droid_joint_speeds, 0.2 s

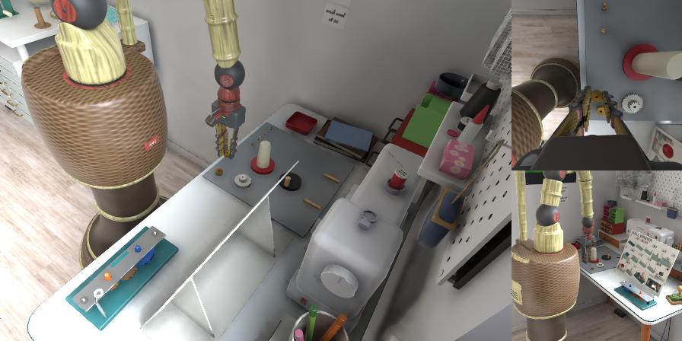R joints -19 14 50 106 -1 10 -67, 401 128 816, 0 0 -100, 100 -5 0, 22. Torso joints 287. Base. Camera 821 -559 1542, -29 64 -71, 87 49 8

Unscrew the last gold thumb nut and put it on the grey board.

[-0.09, 0.21, 0.08, -0.17, -0.11, -0.12, 0.23, 0.87, 0.000, 0.000, 0.000, 0.00]
